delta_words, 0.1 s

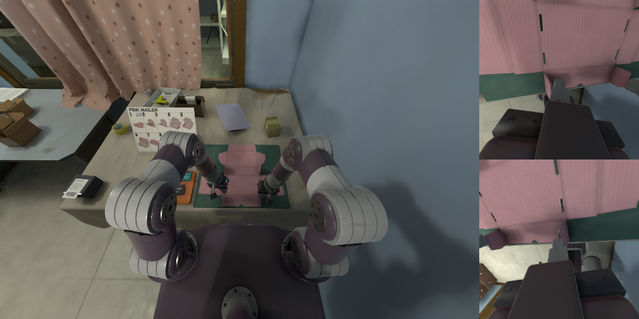R 114 796 334, -23 97 1, 97 23 -2, 0. L -81 795 364, 25 97 0, 95 -25 -20, 0. Base. Head 0 54. Camera 1625, 0 81 58, 100 0 0

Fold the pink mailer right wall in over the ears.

R right 2 near 15 tipright 2 L right 13 away 16 tipaway 3 cw 9 tipright 1 B500500500 E500499
